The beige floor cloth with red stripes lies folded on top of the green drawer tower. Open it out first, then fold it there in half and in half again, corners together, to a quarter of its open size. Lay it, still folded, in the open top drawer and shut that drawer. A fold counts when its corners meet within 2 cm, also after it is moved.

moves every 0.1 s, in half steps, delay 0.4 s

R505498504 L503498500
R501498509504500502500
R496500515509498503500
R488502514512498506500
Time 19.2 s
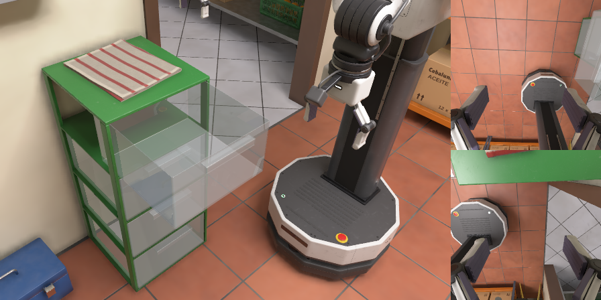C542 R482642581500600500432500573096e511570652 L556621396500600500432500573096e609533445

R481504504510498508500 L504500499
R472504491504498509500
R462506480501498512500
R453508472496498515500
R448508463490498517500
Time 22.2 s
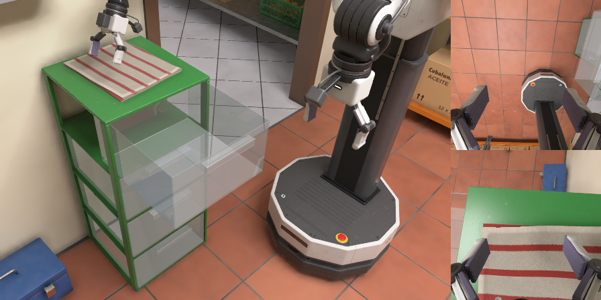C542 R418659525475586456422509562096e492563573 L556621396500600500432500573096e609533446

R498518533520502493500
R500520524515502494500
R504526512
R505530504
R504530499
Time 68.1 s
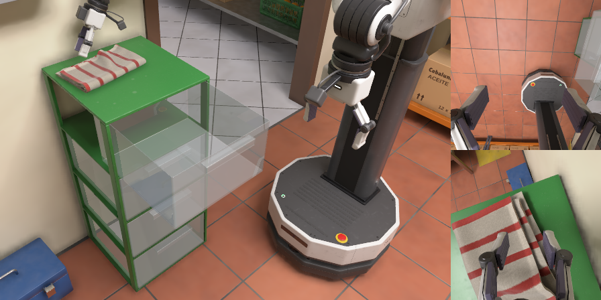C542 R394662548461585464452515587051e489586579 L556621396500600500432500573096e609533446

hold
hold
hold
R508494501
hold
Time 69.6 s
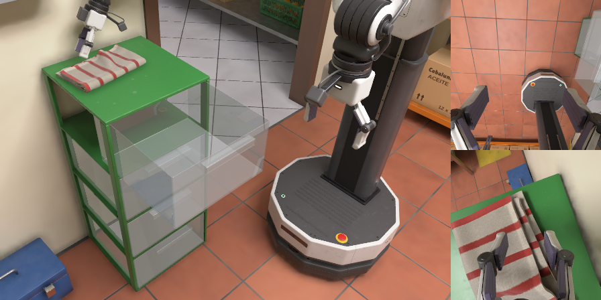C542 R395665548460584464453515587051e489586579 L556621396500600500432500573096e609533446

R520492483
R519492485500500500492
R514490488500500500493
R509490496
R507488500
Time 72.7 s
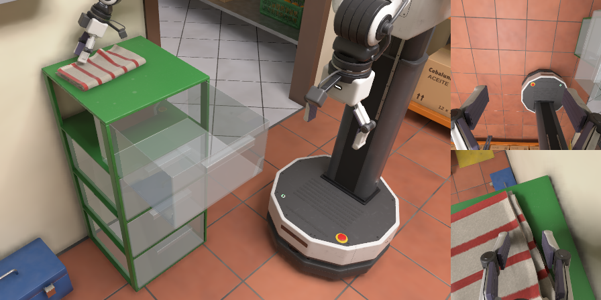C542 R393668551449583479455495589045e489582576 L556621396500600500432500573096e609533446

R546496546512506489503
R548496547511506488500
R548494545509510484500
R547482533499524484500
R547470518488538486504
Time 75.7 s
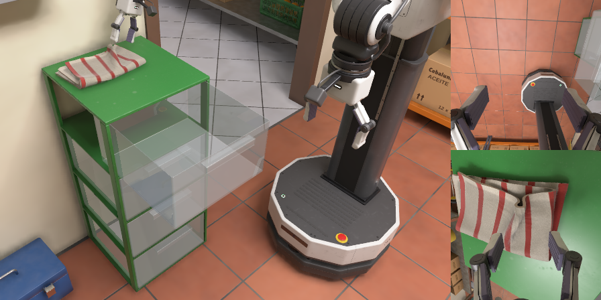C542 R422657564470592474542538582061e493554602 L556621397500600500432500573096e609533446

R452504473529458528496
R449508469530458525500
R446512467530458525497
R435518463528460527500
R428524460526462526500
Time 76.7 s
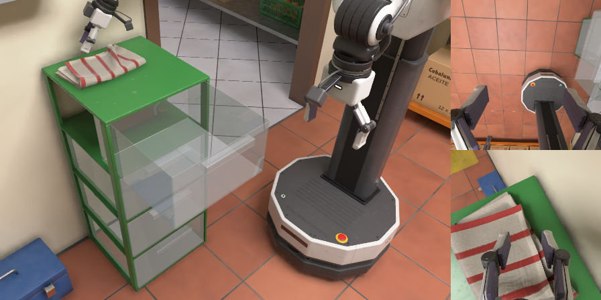C542 R394660548444582488464490593044e490577573 L556621396500600500432500573096e609533446

hold
hold
hold
hold
R504498502
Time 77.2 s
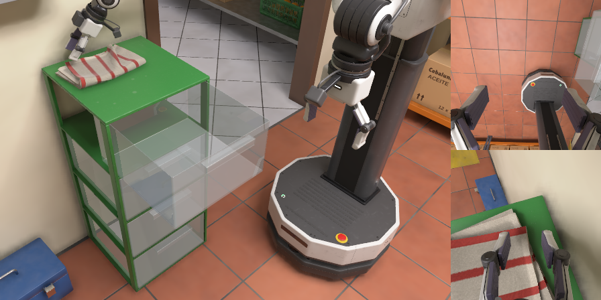C542 R388662545441580487458483589044e490585570 L556621397500600500432500573096e609533446

hold
hold
R506496501
hold
hold
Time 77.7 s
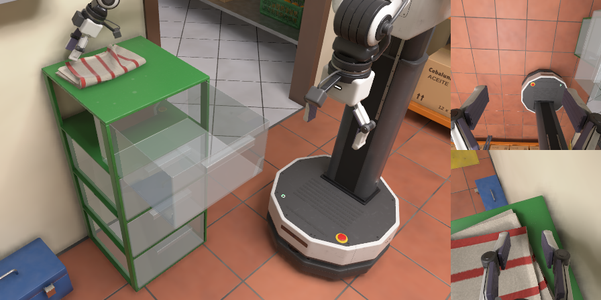C542 R388663545441580487458483589044e490586570 L556621396500600500432500573096e609533446

R507508500500498500500
R510522500
R510528500497498500500
R509522499498500501484
R512512496
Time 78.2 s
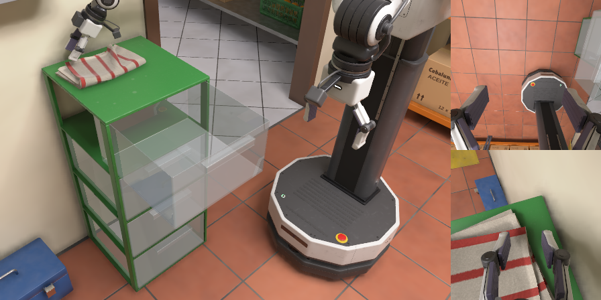C542 R388663545441580487458483589044e490588570 L556621396500600500432500573096e609533446

R515500490500500500469
R515496487
R514496485500500500493
R512496489500500500494
R511492492
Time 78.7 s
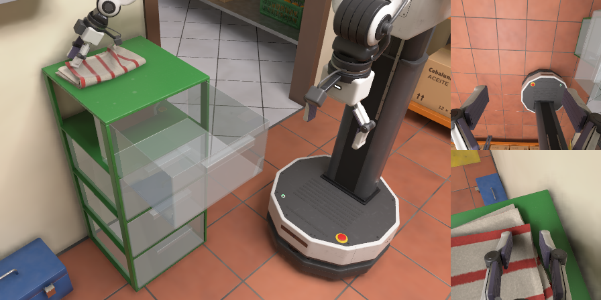C542 R388669544441580486457484589023e491592569 L555621396500600500432500573096e609533446

R510490498
R509486499
R506480498
R505476494
R507482495
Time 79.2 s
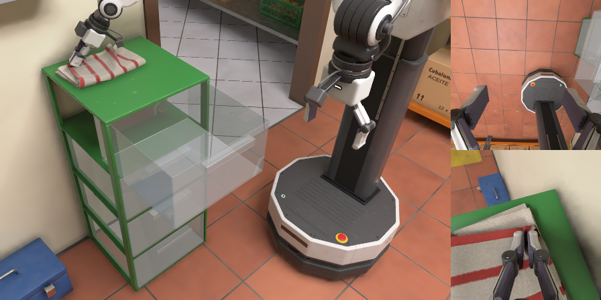C542 R390669541442580486457484589005e491590568 L555621396500600500432500573096e609533446

hold
hold
hold
R517482486503498500500
R530468469504494499500
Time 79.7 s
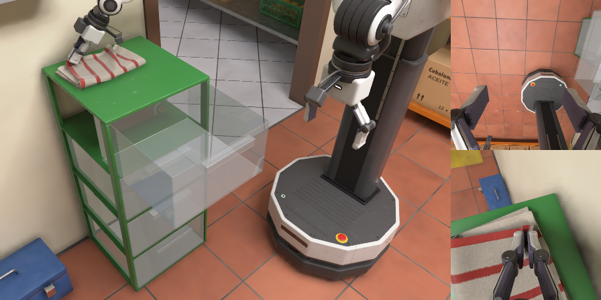C542 R390665540442580486457484589005e491587567 L556621396500600500432500573096e609533446

R538460456506492498500
R542462456507488495500
R543468453509484491500
R540476455509482491500
R517492476509484499500
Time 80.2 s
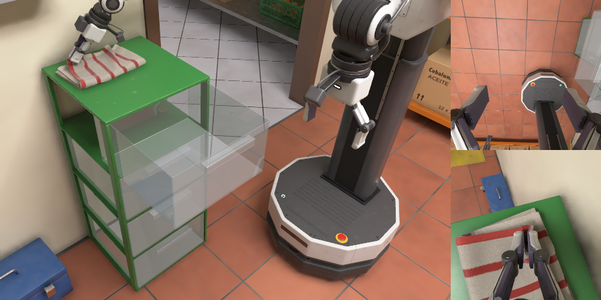C542 R394661535443581486454482587005e492578565 L555621396500600500432500573096e609533446

R491506497505488507500
R474518516502492510500
R470520523502494513500
R471520525502496513500
R474520523501498512500
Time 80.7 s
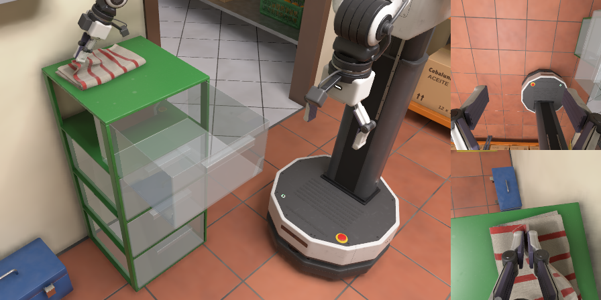C542 R399657527447583484442478579005e493574561 L556621396500600500432500573096e609533446

R478520520500498510500
R480518521501498509500
R490512514502498506500
hold
R506494501
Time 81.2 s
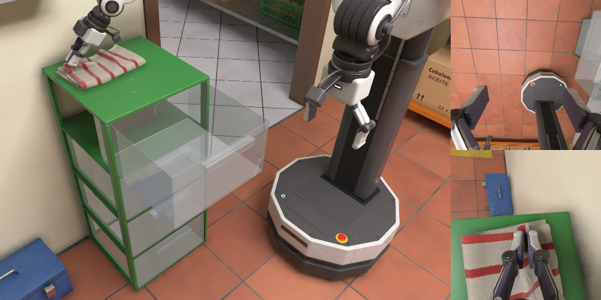C542 R391663532440578483442472576005e492584563 L556621396500600500432500573096e609533446

hold
hold
hold
hold
R508496501
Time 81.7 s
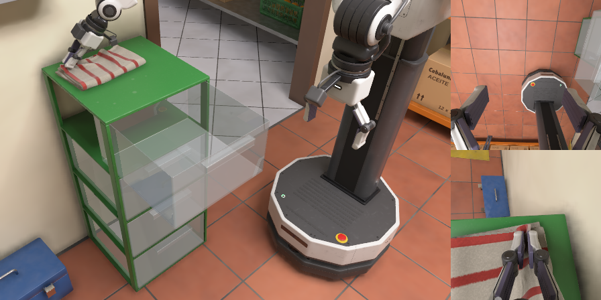C542 R388666534438577483442470575005e492593564 L556621396500600500432500573096e609533446

R510494500
hold
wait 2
R500502503500498503500
R493508505501498504510
R496506508501498504500
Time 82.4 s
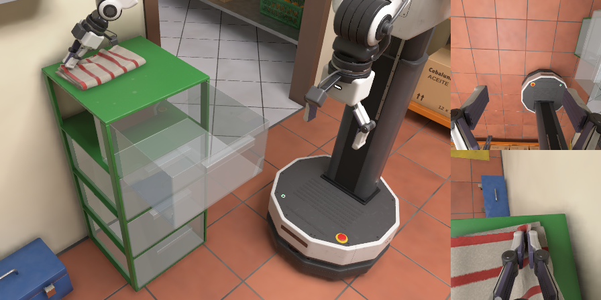C542 R388666534438577483442470575005e492592564 L556621396500600500432500573096e609533446

R498494511501498504520
R500486514
R503484515500500503500
R509474516498504501500
R517462517497508500500
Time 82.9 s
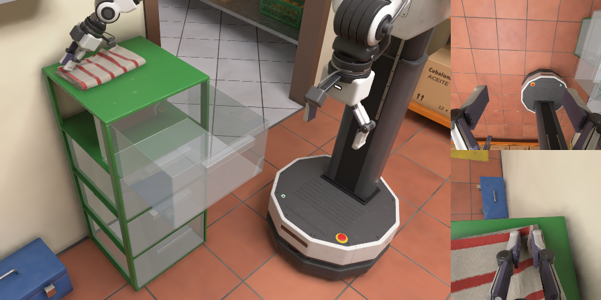C542 R386667535436575482441468574027e493602565 L555621396500600500432500573096e609533446

R524454517496510498503
R538460527493524490500
R553470538489542481500
R558476545485552479500
R558480548485556479505
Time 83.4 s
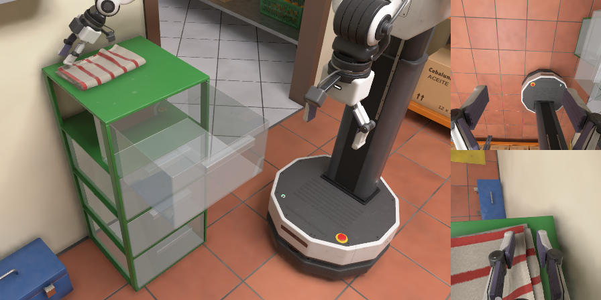C542 R386662538435574483444469577033e491591566 L555621396500600500432500573096e609533446

R557486550486556476500
R555490552486556476500
R551496552486556476500
R549500553486556476505
R548504555486556476500
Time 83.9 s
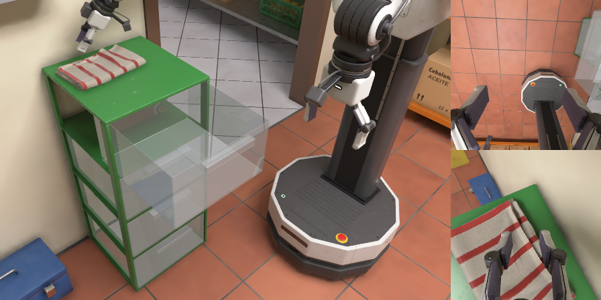C542 R399655549445584499479488597038e491566572 L556621396500600500432500573096e609533446

R546506556486556476500
R545512554486556476500
R545514554487556478503
R543520551487554478500
R538522544486546480500
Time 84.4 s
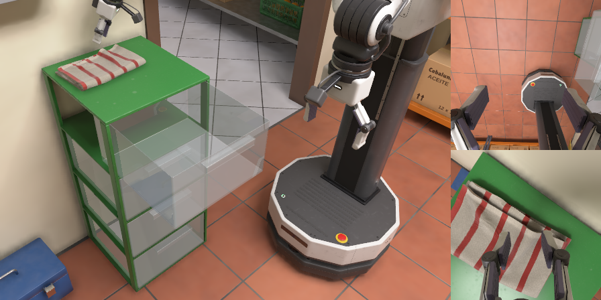C542 R410656562465593508526501597044e491560580 L556621396500600500432500573096e609533446

R525514529492530489500
hold
hold
hold
hold
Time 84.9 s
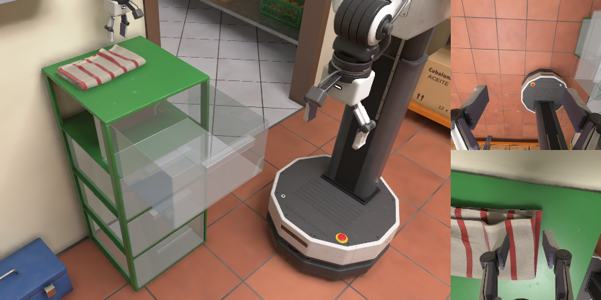C542 R419661573485599507563504578047e490562588 L555621397500600500432500573096e609533446

R504498502
hold
R501498502
hold
R503498500500500500500
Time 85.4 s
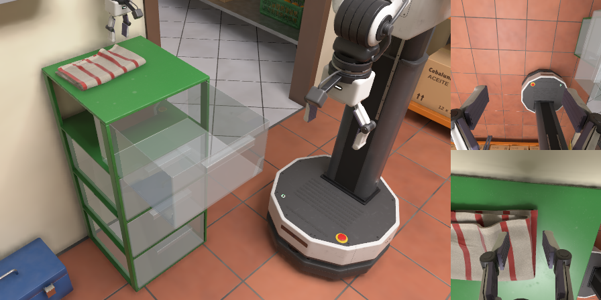C542 R419661573485599508563503577047e490562588 L556621396500600500432500573096e609533446

hold
hold
R506518501498500501500
R506540501
R506548501
R504538499498500501483
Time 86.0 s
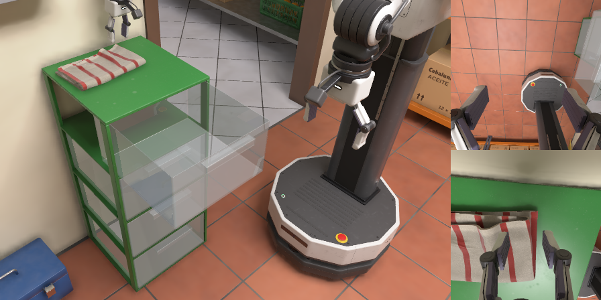C542 R418661574485599508563503577047e490563588 L556621396500600500432500573096e609533446

R500518493
R495500489500500500471
R494494487
R492494486500502500491
R495492489498500501494
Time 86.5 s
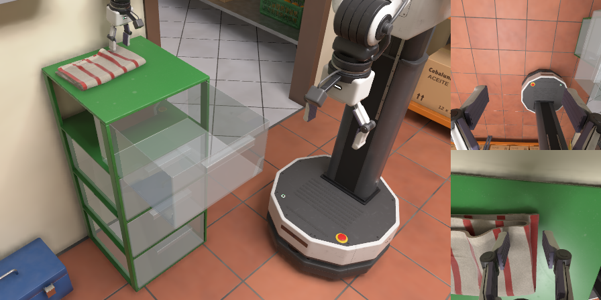C542 R419671574485599506563504577034e489570585 L555621396500600500432500573096e609533446

R497490492
R500490497
R506490501
R510490508
R514492512
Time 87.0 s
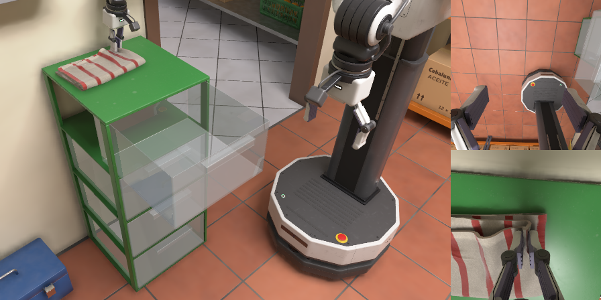C542 R416670570485599506564505577007e489572582 L556621396500600500432500573096e609533446

R515494514
R515496514
hold
hold
hold
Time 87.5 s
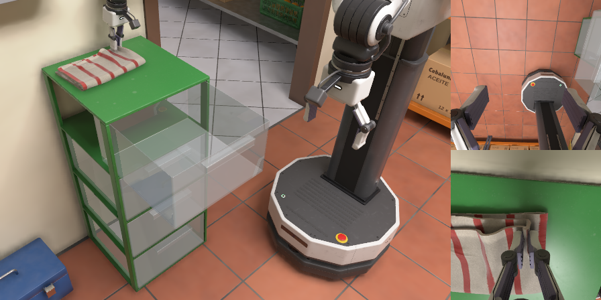C542 R417668572485599506564505577006e489569584 L556621396500600500432500573096e609533446

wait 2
R506496501
R506494501
hold
R504496499
hold
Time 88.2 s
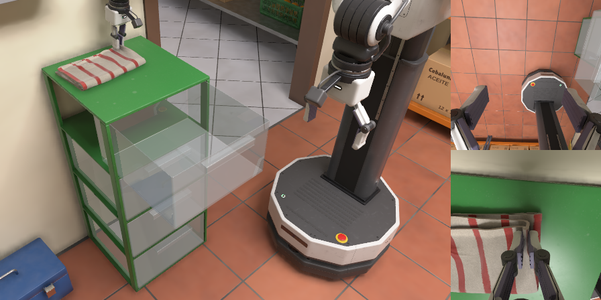C542 R418668573485599506564505577006e489568585 L556621396500600500432500573096e609533446

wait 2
R509498506500500500511
R512498511500500500528
R516498513
R516494513500500500515
R516474509497500502500
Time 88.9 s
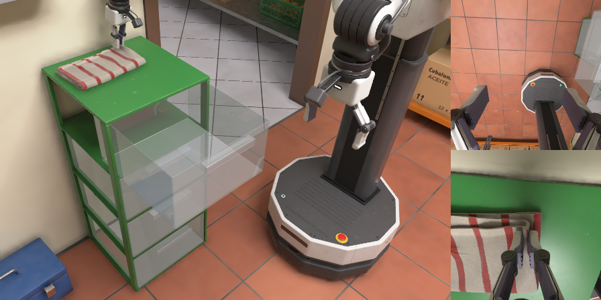C542 R418668573485599506564505577010e489568586 L556621396500600500432500573096e609533446

R516458499489500505518
R521464478472500509500
R526480460460500513522
R526492453454500515500
R524496457457500515500
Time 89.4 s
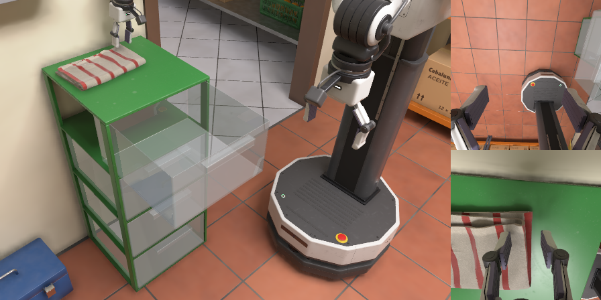C542 R421664575484599503563509577053e490561592 L555621396500600500432500573096e609533446

R516498474472500509500
R509496491488500504500
hold
hold
R506496501
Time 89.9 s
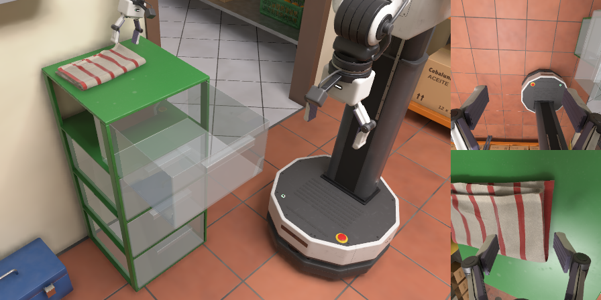C542 R426662565473592471561540569075e493557605 L556621397500600500432500573096e609533446

hold
R506500501
R506520501
R506540501
R506546501
R504538499498500501486
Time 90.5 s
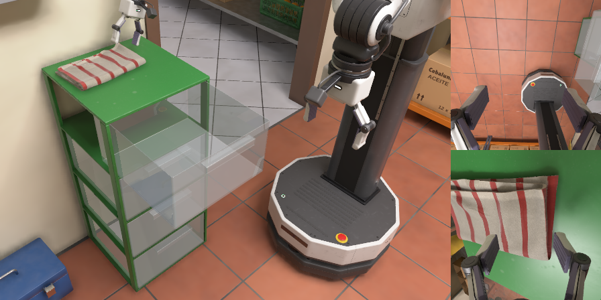C542 R426662565473591470561541568075e493557605 L556621396500600500432500573096e609533446

R502520496
R500504493500500500476
R496500491
R492500489498500501481
R492500489
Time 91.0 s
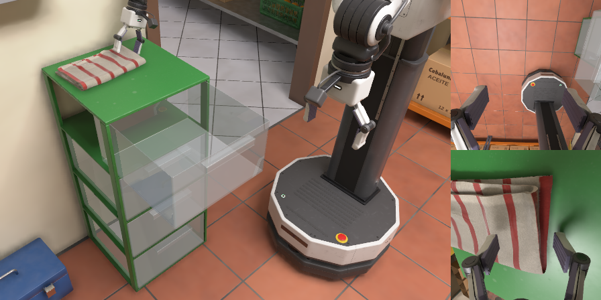C542 R426672565473591469561541568069e491563601 L555621396500600500432500573096e609533446

R493500490500500500490
R492502489500500500490
R495502489500500503490
R497502492
R502500496500500500500
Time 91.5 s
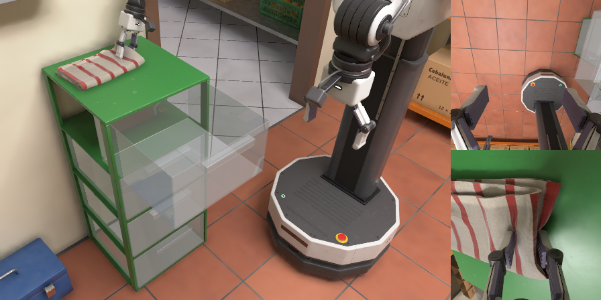C542 R424673563473591469561541568028e490565596 L556621396500600500432500573096e609533446

hold
R503500500500500500492
R504500502500500500492
R504500502500500500493
R504500502500500500493
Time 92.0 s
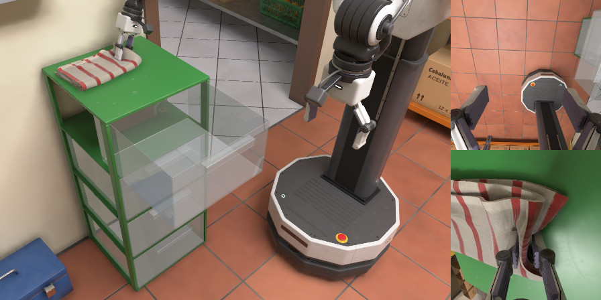C542 R423673561473591469560541568017e489566594 L556621396500600500432500573096e609533446

R504500502502500499493
R504498502
R503492500500502500494
R502472499500502500494
R502454499500500500494
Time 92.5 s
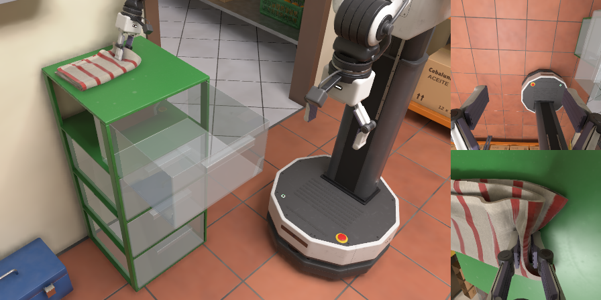C542 R422673561472591469560542568013e489566594 L556621396500600500432500573096e609533446

R502460499
hold
hold
hold
hold
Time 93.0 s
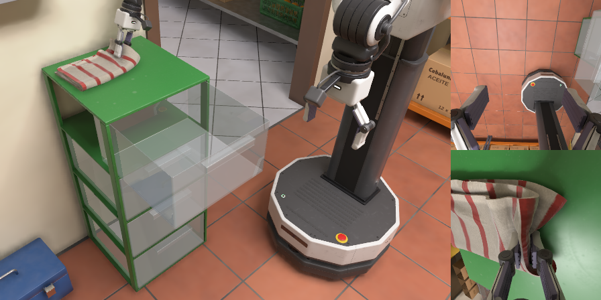C542 R422668560472591469560542568012e491562596 L555621396501600500432500573096e609533446

hold
hold
R500468493505500497500
R494442487511500492500
R487418482516502489500
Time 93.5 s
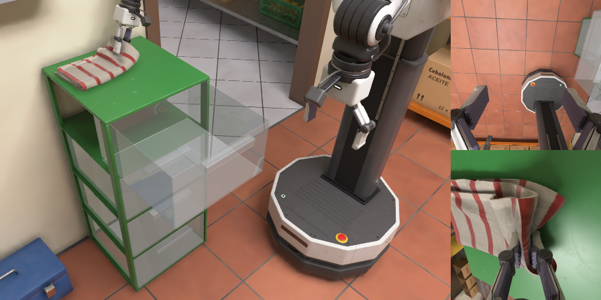C542 R422667560473591469560541568012e491562596 L555621396500600500432500573096e609533446

R486408480518502487500
R483400475515500490500
R483402473511500492500
R484402470
R489404464
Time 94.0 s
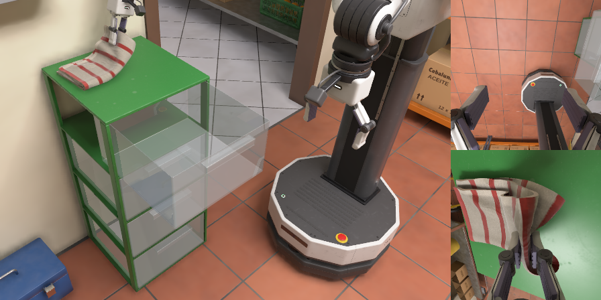C542 R419653557479595478563531571012e492555591 L556621396500600500432500573096e609533446

R506410449502504499500
R526418436499506498500
R552440425499508498500
R574462417499508498500
R585480412499508498500
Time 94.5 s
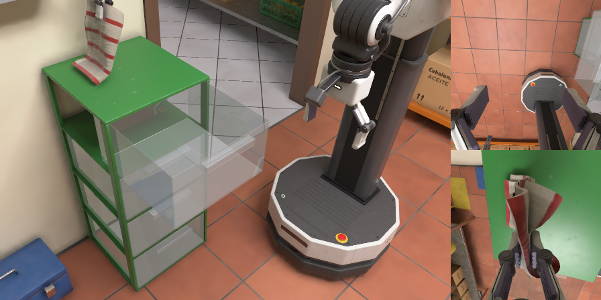C542 R415631549482597483565525572012e494549585 L555621397500600500432500573096e609533446

R587490408498506497500
R589498407498504497500
R587502405
R589504404
R589506404
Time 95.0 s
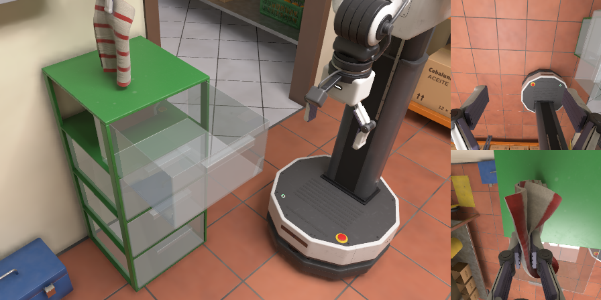C542 R430619528481597484569524568012e502535575 L556621396500600500432500573096e609533446

R588510402
R586516403
R577534407
R563556412
R542582427
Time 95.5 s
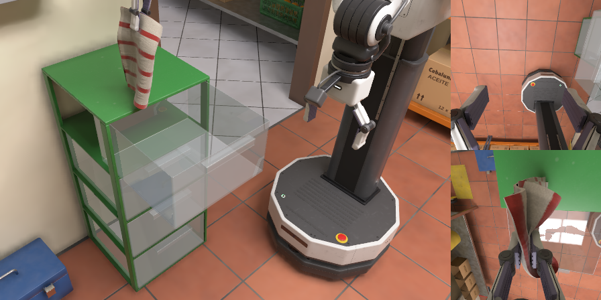C542 R454621501482597484570524567011e517527553 L556621396500600500432500573096e609533446

R523600442
R509612457
R500614466
R498610472
R497600478
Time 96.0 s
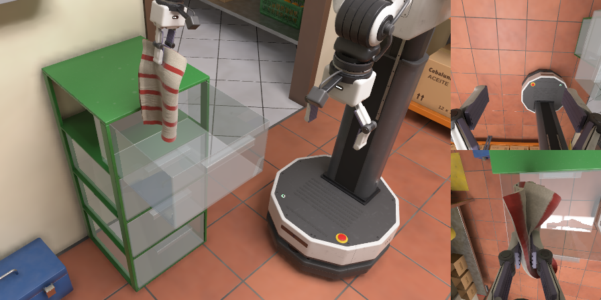C542 R468637480482597484570523567011e524537533 L556621396500600500432500573096e609533446

R497578482
R498556487
R499530496
hold
hold
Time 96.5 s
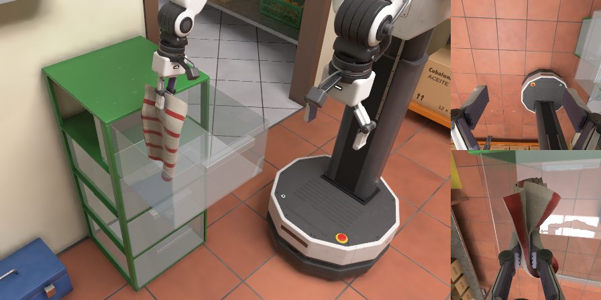C542 R467662473483597484570523567011e520555526 L556621396500600500432500573096e609533446

R502498503500502500500
R501498502
hold
hold
hold
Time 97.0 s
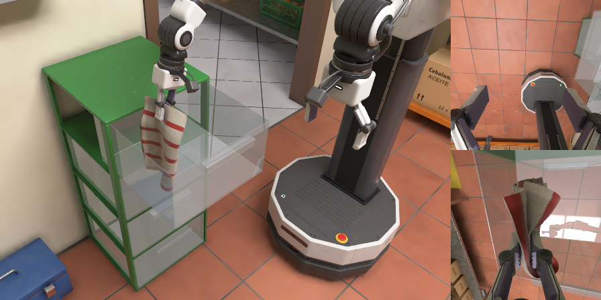C542 R467667471482597483570524567011e519563524 L556621396500600500432500573096e609533446

hold
R502498503
hold
hold
R500498503
